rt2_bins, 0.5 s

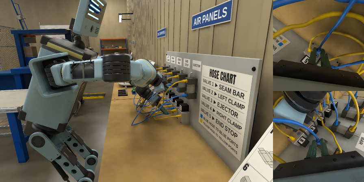R 613 -84 210, 65 53 -55, 1 71 71, 14. L 604 -84 63, 63 -37 -68, 1 88 -47, 14. Base. Camera 331 -1044 466, 10 96 -26, 99 -11 -3

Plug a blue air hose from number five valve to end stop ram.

0 131 138 125 128 128 128 255 139 128 126 128 128 128 254 128 128 128
